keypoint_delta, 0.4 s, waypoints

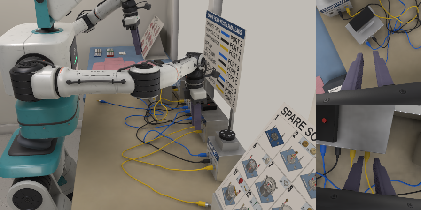R 154 584 1043, 9 100 1, 16 0 -99, 23. L -86 398 1419, 19 98 -2, -9 0 -100, 23. Base. Camera 1497, 0 43 90, 100 -1 0

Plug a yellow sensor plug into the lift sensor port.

R444430384504500503511500504 L500500500 B500500500
